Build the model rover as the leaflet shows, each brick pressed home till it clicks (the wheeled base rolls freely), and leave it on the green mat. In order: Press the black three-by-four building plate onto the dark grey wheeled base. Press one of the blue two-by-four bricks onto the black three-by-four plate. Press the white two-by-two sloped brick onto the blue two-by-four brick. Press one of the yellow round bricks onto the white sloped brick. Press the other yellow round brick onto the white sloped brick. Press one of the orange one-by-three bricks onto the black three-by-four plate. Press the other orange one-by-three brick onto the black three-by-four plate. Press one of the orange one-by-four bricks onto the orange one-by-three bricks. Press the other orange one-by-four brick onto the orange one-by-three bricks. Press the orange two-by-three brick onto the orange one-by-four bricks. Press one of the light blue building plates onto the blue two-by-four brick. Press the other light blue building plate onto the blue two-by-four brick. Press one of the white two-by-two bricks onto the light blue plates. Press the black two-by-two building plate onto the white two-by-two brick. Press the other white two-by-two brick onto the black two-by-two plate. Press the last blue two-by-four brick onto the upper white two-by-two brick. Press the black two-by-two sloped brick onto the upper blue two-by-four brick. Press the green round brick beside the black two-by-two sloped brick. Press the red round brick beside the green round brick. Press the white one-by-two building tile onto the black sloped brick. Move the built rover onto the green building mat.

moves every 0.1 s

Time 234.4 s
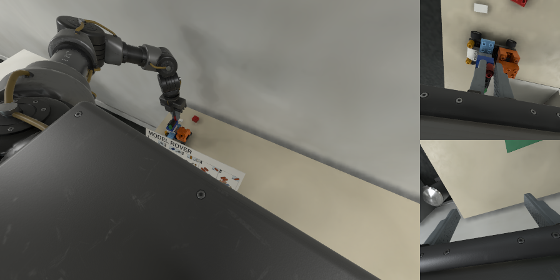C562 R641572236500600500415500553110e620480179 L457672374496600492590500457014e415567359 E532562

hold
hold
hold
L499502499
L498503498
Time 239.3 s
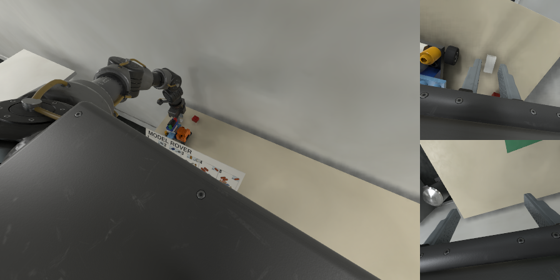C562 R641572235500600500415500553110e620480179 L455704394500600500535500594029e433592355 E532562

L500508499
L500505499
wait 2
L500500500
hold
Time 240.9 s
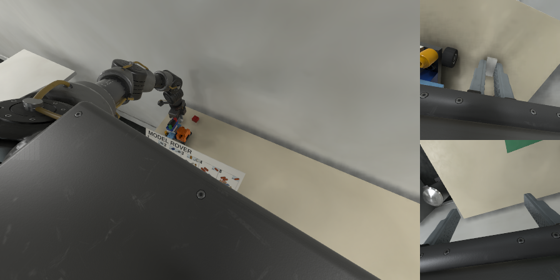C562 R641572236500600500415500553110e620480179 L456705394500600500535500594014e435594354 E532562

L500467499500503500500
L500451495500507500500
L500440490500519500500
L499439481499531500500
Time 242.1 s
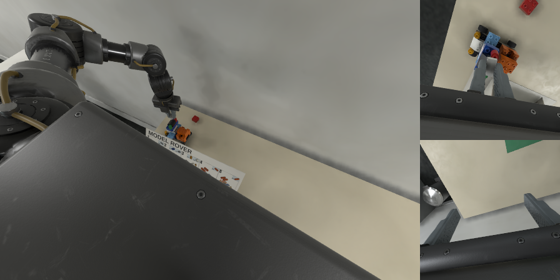C562 R641572236500600500415500553110e620480179 L453665369500600500596500472014e404564356 E532562

L498512484500526500500
L500510493
hold
L500502500
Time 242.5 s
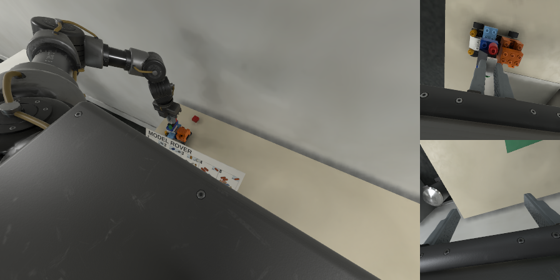C562 R641572236500600500415500553110e620480179 L453669366500600501590500457014e404566355 E532562

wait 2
L500500500
L500501500e502497502
L500502500
L500502500
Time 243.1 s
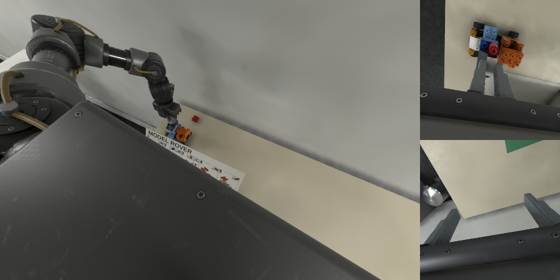C562 R641572235500600500415500553110e620480179 L453669366500600501590501457014e404565355 E532562

L500502500
hold
hold
hold
L501501500
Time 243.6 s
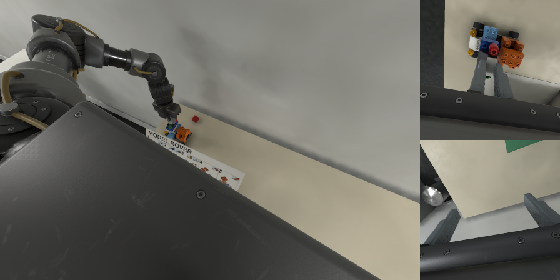C562 R641572236500600500415500553110e620480179 L453669366500600501591500458014e404565355 E532562

L501502500
L501503500
L501502501
hold
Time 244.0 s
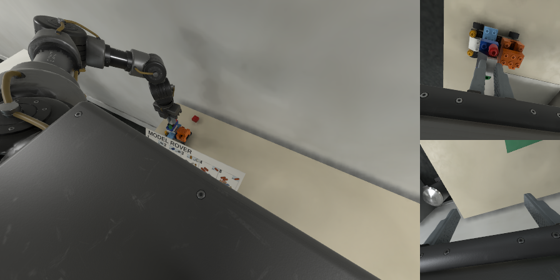C562 R641572236500600500415500553110e620480179 L453670366500600500591500458014e405565356 E532562

L501502502
L500503501
L500505500
L499505499
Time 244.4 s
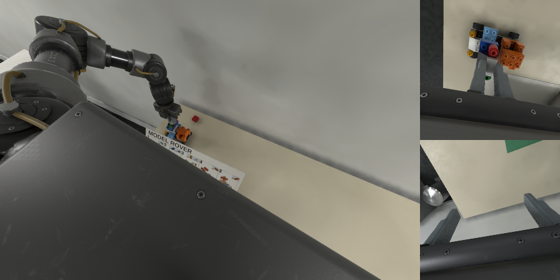C562 R641572236500600500415500553110e620480180 L454671367500600500590500457014e405566356 E532562

L499505500
hold
hold
L500504500
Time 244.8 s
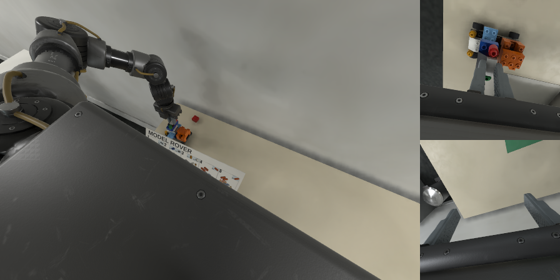C562 R641572236500600500415500553110e620480180 L453671367500600501590500457014e405566356 E532562

hold
hold
hold
L500502500
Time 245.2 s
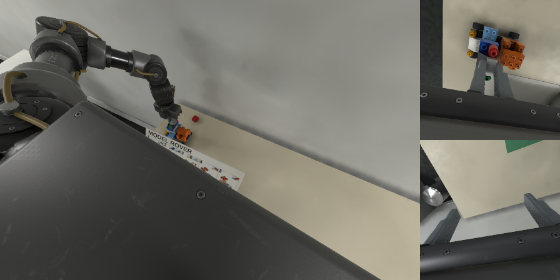C562 R641572236500600500415500553110e620480180 L454671367500600501590500457014e405566356 E532562

L500501500
hold
L500500500500501500514
L500500500500501500507
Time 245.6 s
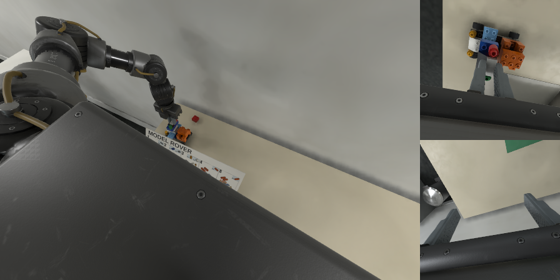C562 R641572236500600500415500553110e620480179 L454671366500600500590500457014e405566356 E532562

hold
hold
hold
hold
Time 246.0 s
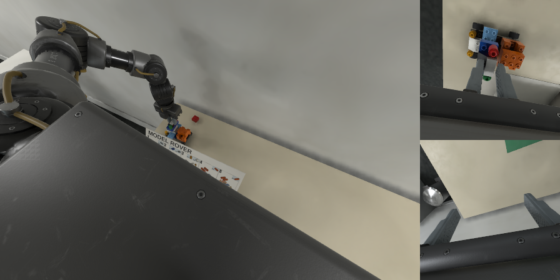C562 R641572236500600500415500553110e620480179 L454671366500600500590500457021e405566356 E532562

L500500501500497500500
L499499510500486500500
L498497520500473500540
L497496529500461500540
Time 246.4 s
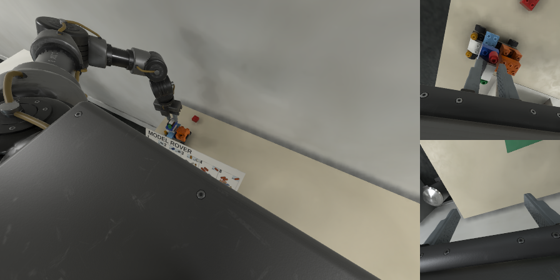C562 R641572236500600500415500553110e620480179 L453670371500600500598500479033e405566356 E532562

L497495534500455500540
L497495536500452500537
L497494536500451500500
L497494536500451500500
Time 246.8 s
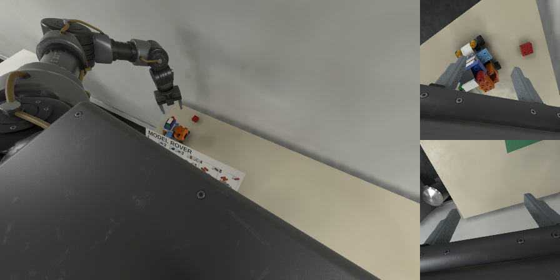C562 R641572236500600500415500553110e620480179 L452668385500600500591500542077e408567357 E532562

L497494536500451500500e513500505
L496494535500452500500e515499506
L496494535500453500500
L497495530500459500500
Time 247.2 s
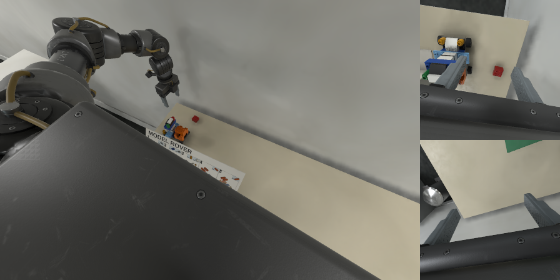C562 R641572236500600500415500553110e620480179 L451666399501600499548500588077e414567359 E532562

L498497524500467500500
L498498514500481501500
L499499506500492501500
hold
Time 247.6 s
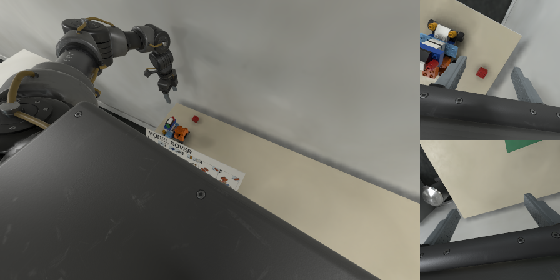C562 R641572235500600500415500553110e620480179 L450665404500600499526501597077e418569360 E532562

L500500499501500500500
hold
hold
hold
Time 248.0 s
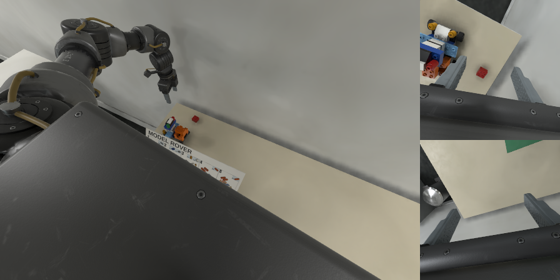C562 R641572236500600500415500553110e620480179 L450666403500600500526500597077e418569360 E532562

B497500498
B487500493
B472500486
B458501479
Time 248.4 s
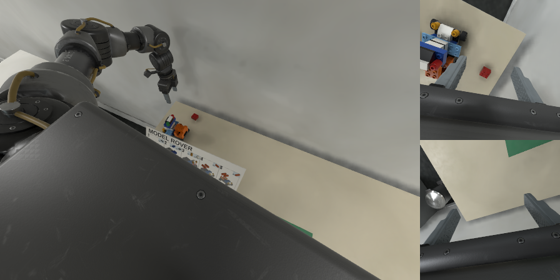C563 R641572235499600499415500553110e620479180 L450666402500600499526501597077e417568359 E532562

L498495495 B448501474
R497498492 L499496496 B440502471
B437502470
B439502470
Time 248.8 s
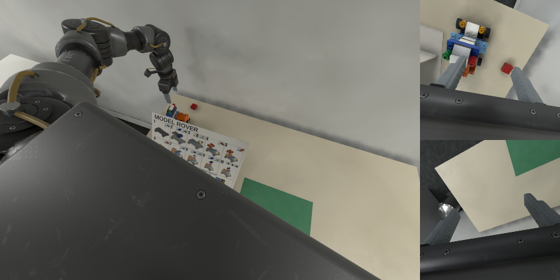C562 R641572235500600500415500553110e622480184 L451665404500600500526500597077e419569363 E532562

R500500503 B444501473
B453501478
B465501483
R501501504 L500501502 B479500489
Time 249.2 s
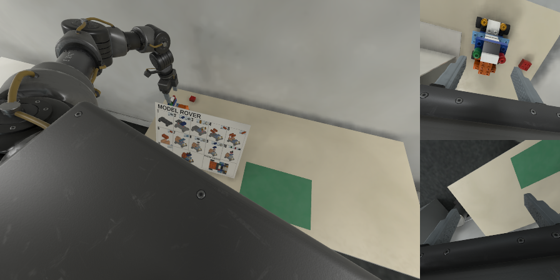C562 R641572236500600501415500553110e621480182 L451665404500600500526500597077e419569362 E532562

L501502502
hold
hold
hold
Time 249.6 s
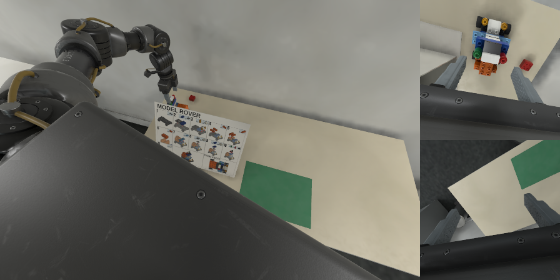C563 R641572235500600500415500553110e619480178 L450666403500600500526500597077e417569359 E532562

hold
hold
hold
hold
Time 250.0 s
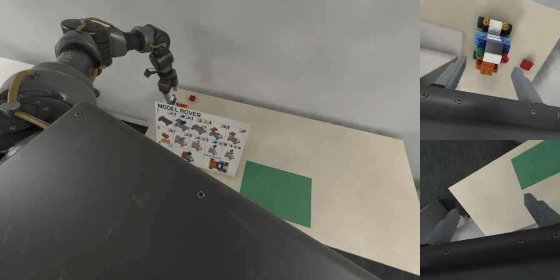C562 R641572236500600500415500553110e620480180 L451665404500600500526500597077e418569361 E532562

hold
hold
hold
L493504500
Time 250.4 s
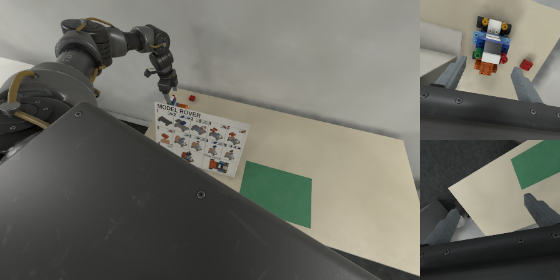C562 R641572236500600500415500553110e620480179 L450666403500600500526500597077e418569360 E532562

L488511502500499500500
L489518503
L495520502
L499522500
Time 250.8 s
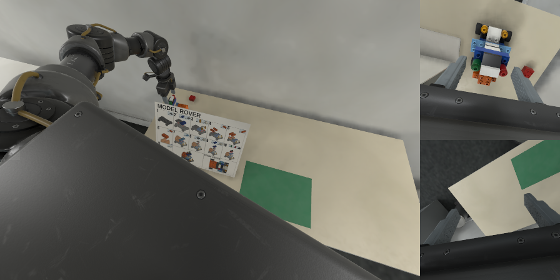C562 R641572235500600500415500553110e620480179 L447672404500600499525500597077e419572359 E532562

L500520500
L500517500
L500512501
L500509500
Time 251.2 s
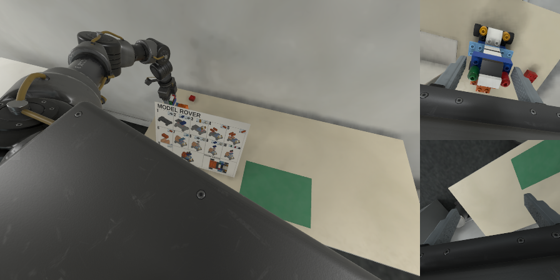C562 R641572236500600500415500553110e620480179 L447679404500600500525500597077e422576359 E532562

L500505500
L500502500
hold
L500500500500500500471
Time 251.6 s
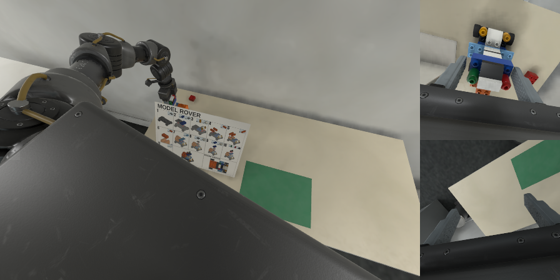C562 R641572236500600500415500553110e620480179 L447680404500600500525500597077e423577359 E532562

hold
hold
hold
hold
hold
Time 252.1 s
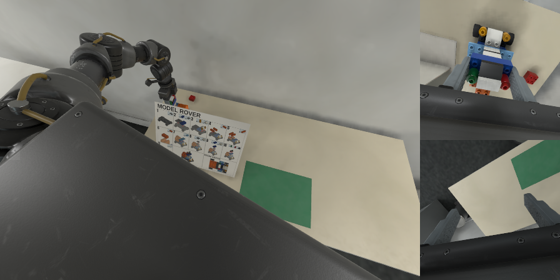C562 R641572236500600500415500553110e620480179 L447680404500600500525500597063e423577359 E532562

L500494499
L503487499
L516482498501502500500
L532481494500504500500
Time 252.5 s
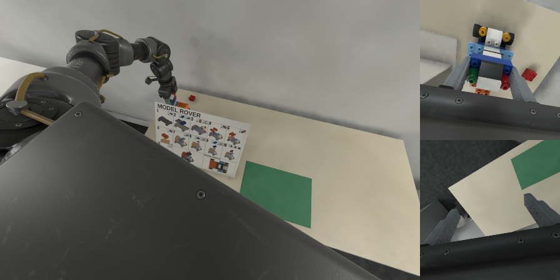C562 R641572235500600500415500553110e620480179 L449676404500600500526500597062e422575359 E532562

L544483491500506500500
L549484491500506500500
L550487490500506500500
L549487490500506500500
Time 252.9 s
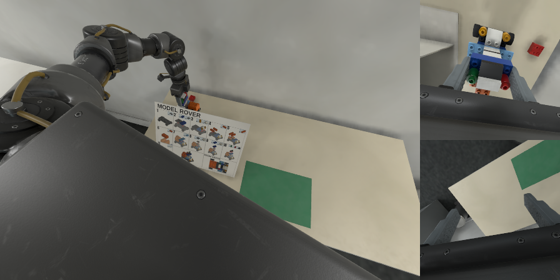C562 R641572236500600500415500553110e620480179 L466670401500600501533500594062e429573362 E532562

L549487489499506499500
L549486489500506499500e531495506
L549486488500506500500e533493505
L549486487500506500500
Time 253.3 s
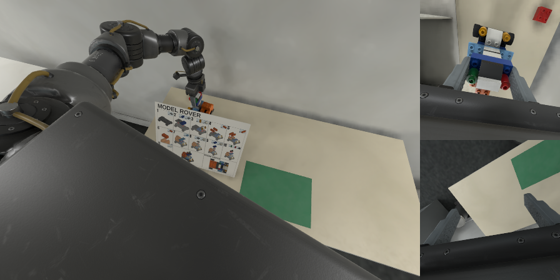C562 R641572236500600500415500553110e620480179 L485665396500600500541500591062e441571364 E532562

L550487487500506500500
L548487487500506500500
L548488486500506500500
L547488485500506499500e539492499
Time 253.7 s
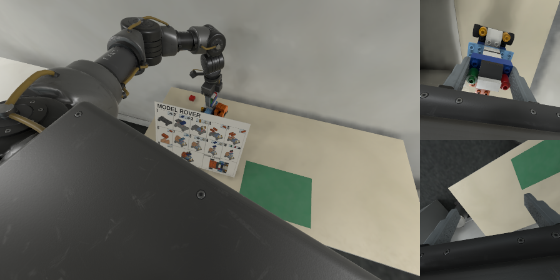C562 R641572236500600500415500553110e620480179 L504660391500600500548500588062e455570364 E532562

L548488484500506499500e541486498
L548486484500506500500
L548486482500506500500
L547488481500506500500e542489490
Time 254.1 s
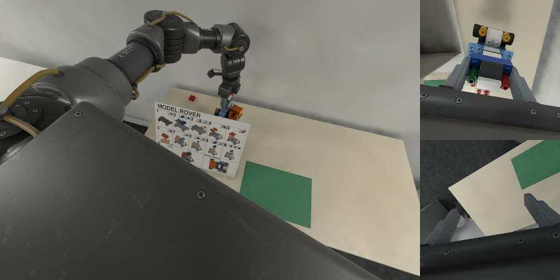C562 R641572236500600500415500553110e620480179 L522656385500600500555500584062e471565362 E532562

L546491480500506500500e544484488
L545495480500506500500e545487485
L545501479500506499500e544497482
L544507478500506499500
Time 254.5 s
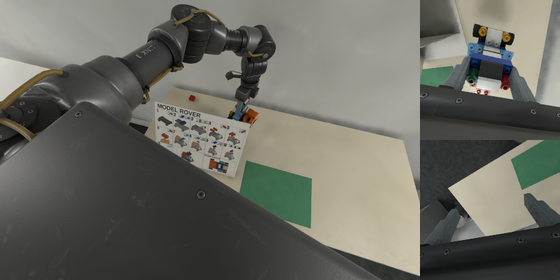C562 R641572236500600500415500553110e620480179 L540654377500600500561500579062e488561357 E532562

L543511475500507500500
L542512473500507500500
L541512470500506500500
L538511468501506500500
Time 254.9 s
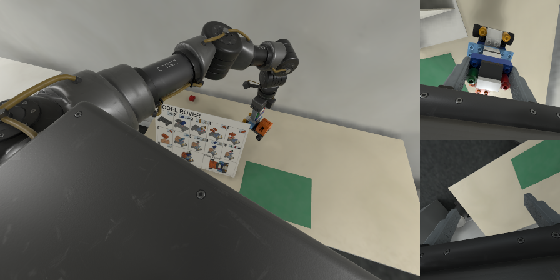C562 R641572236500600500415500553110e620480179 L556659367500600499568501573062e505566344 E532562

L536510465501506500500
L532510463500506499500
L528510459500506499500
L523511456500506500500
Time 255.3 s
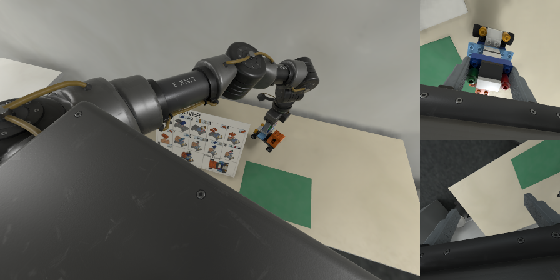C562 R641572236500600500415500553110e619480179 L569663353500600500574500568062e517569332 E532562

L517511453500506500500
L510511452500506500500
L502511451499506500500
L497511450499506500500
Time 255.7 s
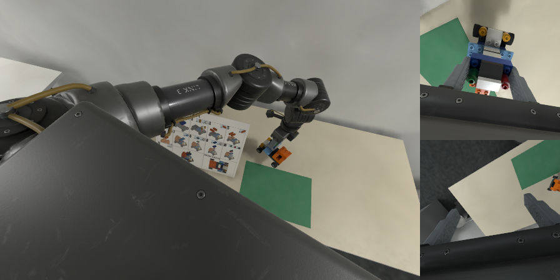C562 R641572236500600500415500553110e619480179 L574667334500600500579500561062e519573328 E532562

L490510452499506500500e492507506
L486511452499506500500e493508505
L480511454499506500500
L478511456500506500500
